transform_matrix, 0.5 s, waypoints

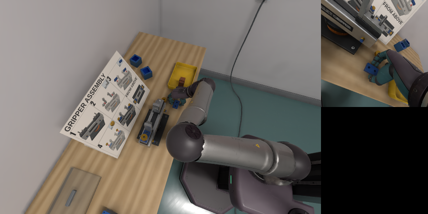R 458 -225 17, 0 0 -100, 100 -4 0, 35, tips 15 22 124, 23 72 125, 6 71 125, -10 40 66, -21 39 60. Camera 418 182 764, 14 -43 -89, -95 -32 0
matrix: 0.040 0.999 -0.001 0.458 0.999 -0.040 0.002 -0.225 0.001 -0.001 -1.000 0.017; gripper: 0.035; thumb: 0.015 0.022 0.124; index: 0.023 0.072 0.125; middle: 0.006 0.071 0.125; ring: -0.010 0.040 0.066; little: -0.021 0.039 0.060

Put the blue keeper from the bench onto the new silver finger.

matrix: 0.038 0.999 -0.001 0.458 0.999 -0.038 0.002 -0.225 0.002 -0.001 -1.000 0.017; gripper: 0.026; thumb: 0.015 0.023 0.124; index: 0.023 0.064 0.125; middle: 0.006 0.067 0.126
